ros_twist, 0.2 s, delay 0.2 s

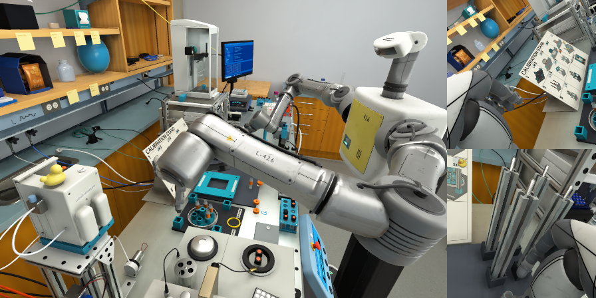R 565 -402 108, 19 17 -97, 65 -76 0, 15, tips 15 29 134, 17 72 136, 7 47 80, -11 44 71. L 726 334 351, 13 -23 -97, -50 83 -26, 104, tips 9 10 133, 25 -112 135, 6 -113 135, -11 -113 131. Base. Camera 577 830 731, 4 -89 -46, -100 -6 3

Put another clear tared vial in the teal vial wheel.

right_twist: {linear: {x: -0.002, y: 0.000, z: 0.001}, angular: {x: 0.00, y: 0.00, z: 0.00}}
right_gripper: {position: 0.014}
right_thumb: {thumb_x: 0.000, thumb_y: 0.000, thumb_z: 0.000}
right_index: {index_x: 0.000, index_y: 0.000, index_z: 0.000}
right_middle: {middle_x: 0.000, middle_y: 0.000, middle_z: 0.000}
right_ring: {ring_x: 0.000, ring_y: 0.000, ring_z: 0.000}
left_twist: {linear: {x: -0.005, y: 0.001, z: 0.003}, angular: {x: 0.00, y: 0.00, z: 0.00}}
left_gripper: {position: 0.104}
left_thumb: {thumb_x: 0.000, thumb_y: 0.000, thumb_z: 0.000}
left_index: {index_x: 0.000, index_y: 0.000, index_z: 0.000}
left_middle: {middle_x: 0.000, middle_y: 0.000, middle_z: 0.000}
left_ring: {ring_x: 0.000, ring_y: 0.000, ring_z: 0.000}
cmd_vel: {linear: {x: 0.000, y: 0.000}, angular: {z: 0.00}}
